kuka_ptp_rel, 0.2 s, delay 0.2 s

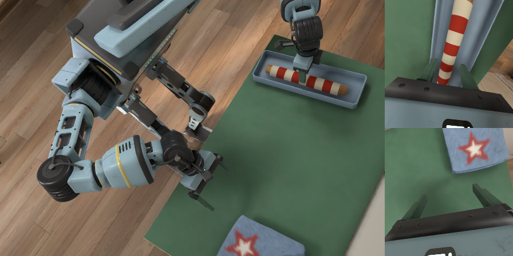R joints 149 57 -111 113 78 -67 -123, 583 -283 123, 50 2 -86, 4 -100 0, 110. L joints 136 36 -103 86 -79 85 -124, 587 213 68, 0 0 -100, -14 99 0, 53. Torso joints 310. Base. Camera 939 -488 1206, -43 26 -86, 79 57 -23

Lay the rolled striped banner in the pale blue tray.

R: PTP_REL {A1 0.02, A2 -0.05, A3 0.02, A4 -0.04, A5 0.03, A6 -0.03, A7 -0.01}
R: GRIP(110.0)
L: PTP_REL {A1 3.21, A2 2.18, A3 -0.37, A4 5.08, A5 2.06, A6 0.93, A7 2.74}
